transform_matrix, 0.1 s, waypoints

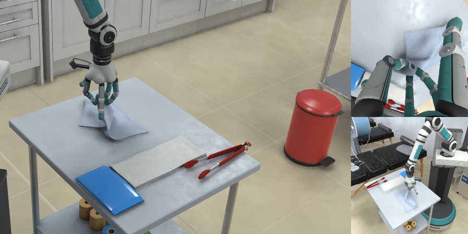R 372 -340 114, 0 0 -100, 47 -88 1, 22, tips 0 -20 146, 106 -34 136, 11 15 146, -11 16 146, -106 -35 135. Camera -1278 -594 1179, 83 0 -55, 6 -99 9
matrix: 0.885 0.466 0.004 0.372 0.466 -0.885 -0.005 -0.340 0.001 0.006 -1.000 0.114; gripper: 0.022; thumb: 0.000 -0.020 0.146; index: 0.106 -0.034 0.136; middle: 0.011 0.015 0.146; ring: -0.011 0.016 0.146; little: -0.106 -0.035 0.135

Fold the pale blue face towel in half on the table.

matrix: 0.998 0.057 -0.001 0.368 0.057 -0.998 0.003 -0.303 -0.001 -0.003 -1.000 0.096; thumb: 0.000 -0.019 0.146; index: 0.110 -0.036 0.131; middle: 0.011 0.015 0.145; ring: -0.011 0.015 0.146; little: -0.111 -0.036 0.131
